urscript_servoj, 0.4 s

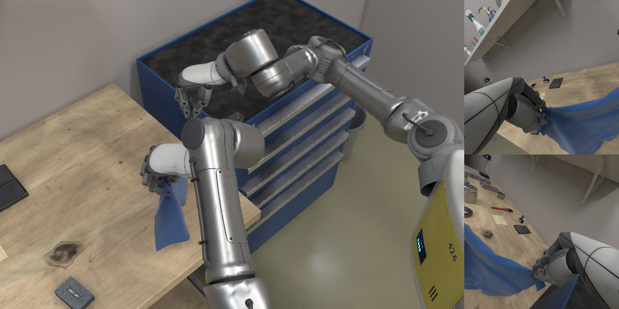R joints 56 69 -26 124 55 -97 66, 642 -333 1171, 17 2 -98, 96 -21 16, 0, tips 17 42 135, 26 53 135, 7 54 137, -11 51 132. L joints 97 28 -54 83 -126 86 -112, 670 -115 1188, 20 -14 -97, -97 8 -21, 0, tips 18 -46 133, 25 -61 135, 7 -60 134, -11 -56 131. Torso joints 697. Camera 518 481 1964, 2 -65 -76, -100 -4 1
servoj([0.9744, 1.1998, -0.4539, 2.1605, 0.9668, -1.6866, 1.1480]) # right
rq_move(255) # right
set_thumb([0.017, 0.042, 0.135]) # right
set_index([0.026, 0.053, 0.135]) # right
set_middle([0.007, 0.054, 0.137]) # right
set_ring([-0.011, 0.051, 0.132]) # right
servoj([1.6944, 0.4938, -0.9465, 1.4507, -2.1994, 1.5039, -1.9618]) # left
rq_move(255) # left
set_thumb([0.018, -0.046, 0.133]) # left
set_index([0.025, -0.061, 0.135]) # left
set_middle([0.007, -0.060, 0.134]) # left
set_ring([-0.011, -0.056, 0.131]) # left
set_torso([0.697])

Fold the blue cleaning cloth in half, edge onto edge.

servoj([1.0353, 1.2087, -0.4604, 2.1214, 1.0280, -1.7134, 1.0586]) # right
set_thumb([0.019, 0.058, 0.130]) # right
set_index([0.024, 0.046, 0.133]) # right
set_middle([0.006, 0.048, 0.134]) # right
set_ring([-0.011, 0.052, 0.131]) # right
servoj([1.6997, 0.4939, -0.9447, 1.4504, -2.1948, 1.5087, -1.9619]) # left
set_thumb([0.018, -0.052, 0.131]) # left
set_index([0.024, -0.055, 0.133]) # left
set_middle([0.006, -0.058, 0.134]) # left
